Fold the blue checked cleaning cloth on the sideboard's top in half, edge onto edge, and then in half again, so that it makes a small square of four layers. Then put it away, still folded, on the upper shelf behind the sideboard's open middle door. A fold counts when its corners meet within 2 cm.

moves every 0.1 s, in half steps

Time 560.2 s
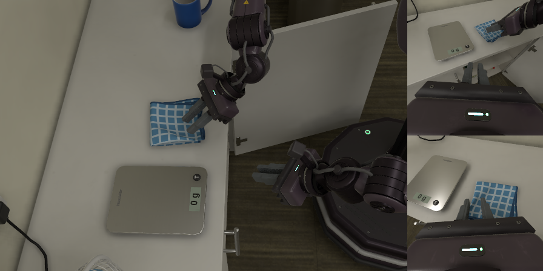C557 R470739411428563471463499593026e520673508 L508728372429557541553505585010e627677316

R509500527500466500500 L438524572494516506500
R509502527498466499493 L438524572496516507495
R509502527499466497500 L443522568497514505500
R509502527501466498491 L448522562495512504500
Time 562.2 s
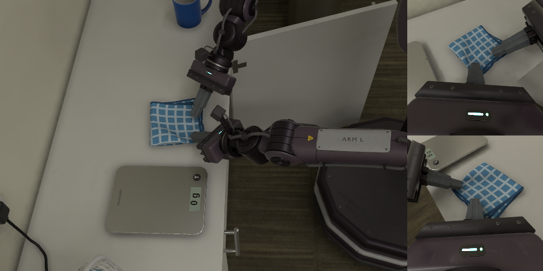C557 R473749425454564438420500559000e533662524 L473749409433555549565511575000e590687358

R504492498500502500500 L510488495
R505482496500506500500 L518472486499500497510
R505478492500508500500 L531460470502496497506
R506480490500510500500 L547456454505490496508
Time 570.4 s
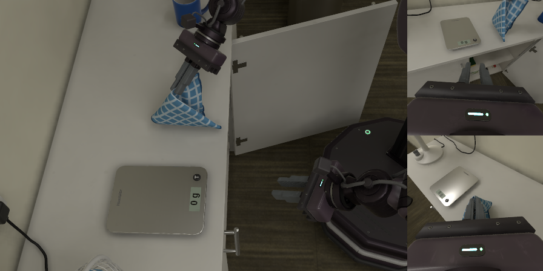C557 R466715418443560445431500572002e535661526 L519723359427558536545500589021e642675311

hold
hold
hold
hold
hold
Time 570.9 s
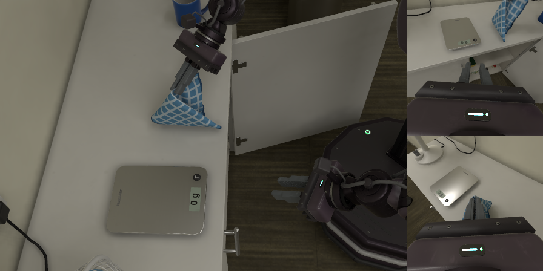C557 R466715418443560445431500572002e535661526 L519723359427558536545500589021e642675311

R502498501500488500500
R501500503500476500500
R501502506500470500500e506502506
R501502506500468500500
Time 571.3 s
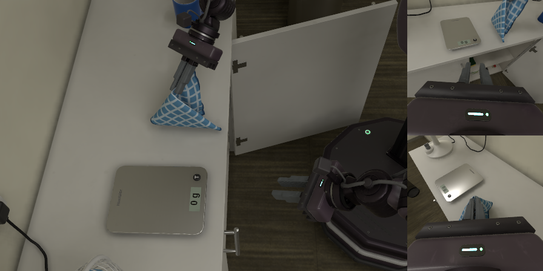C557 R466716419453561436419500559002e537660527 L519723359427558536545500589021e642675311

R501498506500466500500
R504498505500466500500
R504500505502466501500
R501502506502466501500
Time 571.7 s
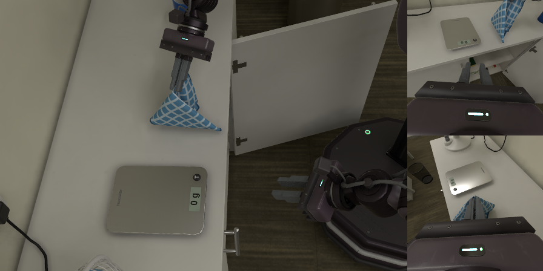C557 R466716420471561426407500536002e537660527 L519723359427558536545500589021e642675311

R500502507501464498500
R502500508500466500500
R504498505500470500500
R504498505500476500500
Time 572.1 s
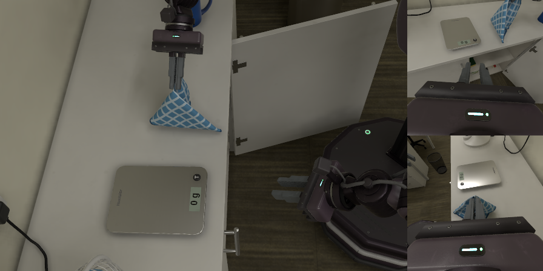C557 R465717421490561422401500513002e533662524 L519723359427558536545500589021e642675311

R503498502500486500500
R503498502
hold
hold
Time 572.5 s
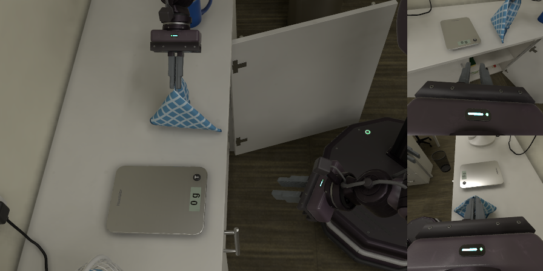C557 R466717422493561421400500509002e532662523 L519723359427558536545500589021e642675311

hold
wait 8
R492500502502490501500
R483502504502478501500
R482504503502470501500
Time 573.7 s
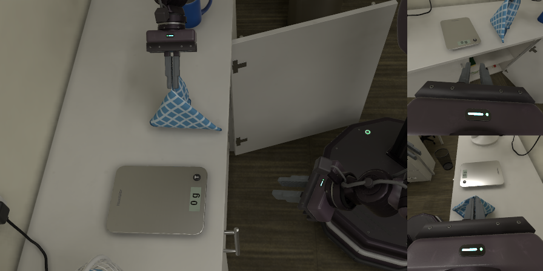C557 R464717422499562421400500501002e529664520 L519723359427558536545500589021e642675311

R486504500502474501500
R493508496500496500500
R501512494500520500500
R507514493502532501500
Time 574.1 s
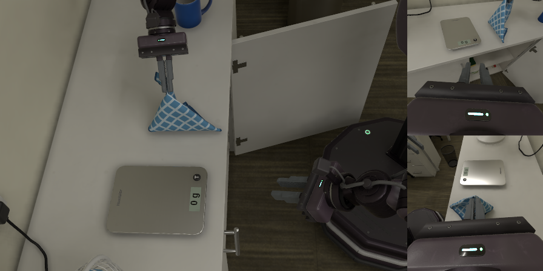C557 R461720421502562422400500497002e526665517 L519723359427558536545500589021e642675311

R509514489499534502500
R513520480499534502500
R514522473500536500500
R514522473500534500500
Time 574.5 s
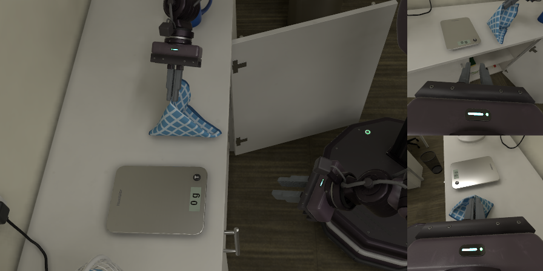C557 R463724417482562424403500523002e530663522 L519723359427558536545500589021e642675311

R516522475499534502500
R516522475499532502500
R515524476500528500500
R514526478500524500500
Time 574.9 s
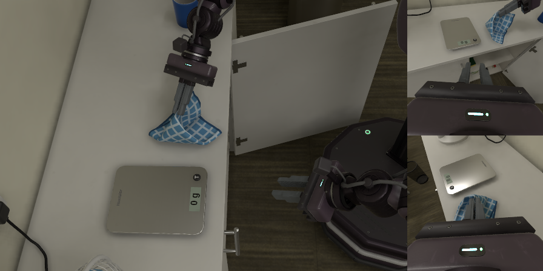C557 R466730412464562430411500545002e530664521 L519723359427558536545500589021e642675311

R514524478500524500500
R513522480500522500500
R511520483499518502500
R506510490499512502500
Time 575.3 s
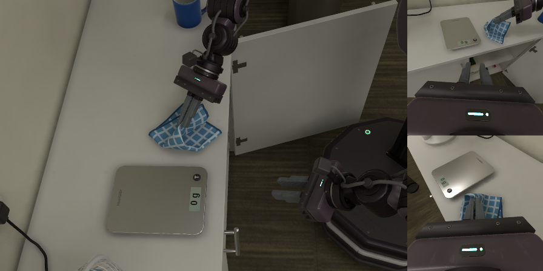C557 R468735408453562437419500559002e527666518 L519723359427558536545500589021e642675311

hold
R502498501
hold
R502498501
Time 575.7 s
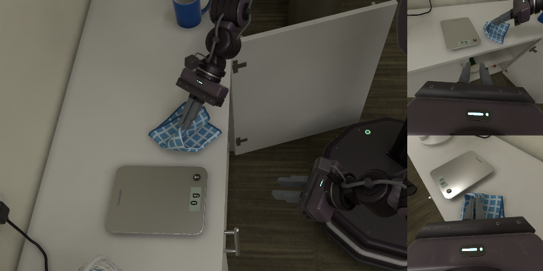C557 R468736407452562438421500561002e527667518 L519723359427558536545500589021e642675311

hold
R503498499500502500500
R509508496500508500500
R517520492500516500500
R518526490500518500500
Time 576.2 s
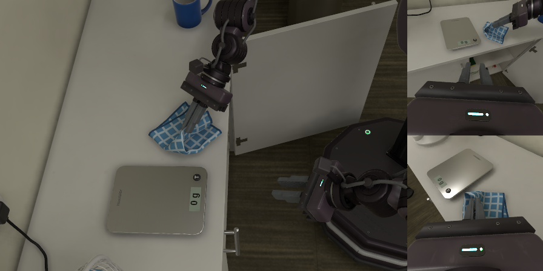C557 R470739406447562441426500567002e526668517 L519723359427558536545500589021e642675311

R518526490500518500500
R514524492500516500500e483512478
R511522493500512500500
R510520495502510501500
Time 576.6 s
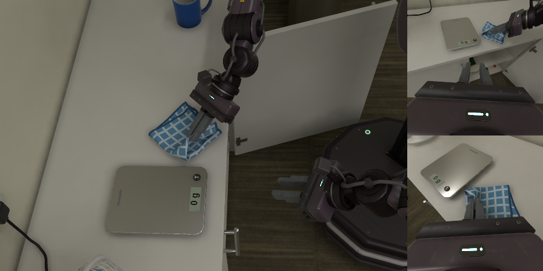C557 R472745404442562447433500574002e523671513 L519723359427558536545500589021e642675311

R510520499502510501500
R507510500500506500500
hold
hold
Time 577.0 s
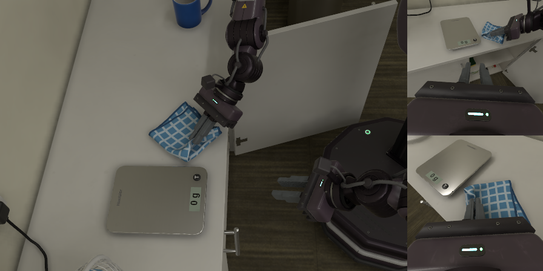C557 R473747404440562450436500577002e522672511 L519723359427558536545500589021e642675311

R501498506500494500500
R502498508499488502500
R503498511499486502500
R504498512500484500500
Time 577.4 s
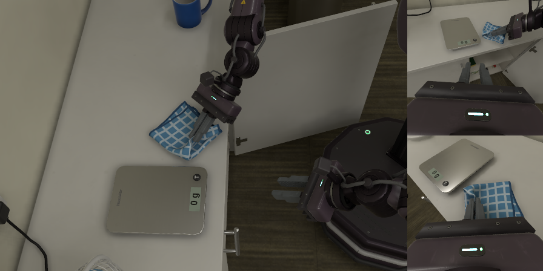C557 R473747406444562445430500571002e524671514 L519723359427558536545500589021e642675311

R503498514500484500500
R504498512500486500500
R505496508500492500500
hold
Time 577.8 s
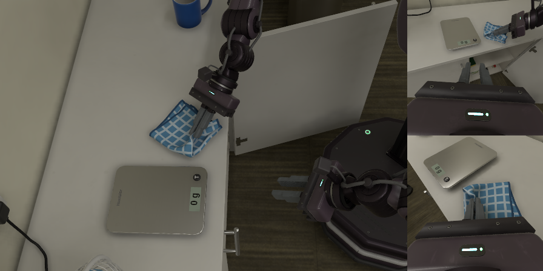C557 R474747408449562440424500565002e526669517 L519723359427558536545500589021e642675311

R503498499
hold
L501500503
R501496503499498502500 L495504516502502501500
R499494502 L487510532502504504497
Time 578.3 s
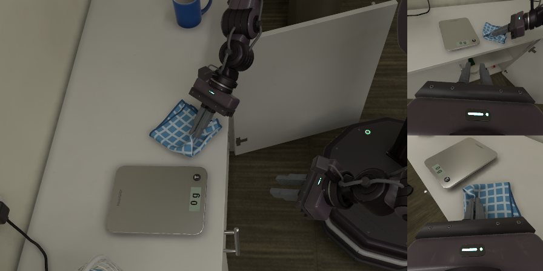C557 R473746408449561440423500564002e526669517 L518724361427557538546500589021e641676311

R498494503500496500500 L475516551505506508500
R498492503 L467522569506510509500
R498492503500498500500 L462528580505512510500
R499494502500496500500 L459528585505512510496
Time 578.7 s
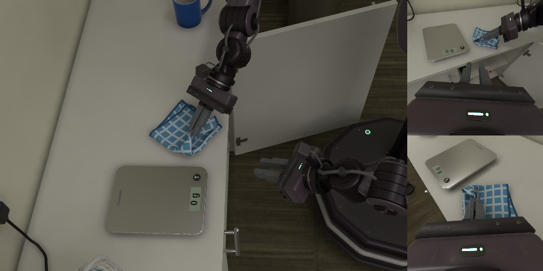C557 R473745409450561438422500563002e527668518 L510730377427551545552500585014e632682315

R499494502 L459528588507512511500
R501494503500498500500 L460528586507512511500
R501492503500496500500 L461530582505510510500
R499492502 L461528574505510510500
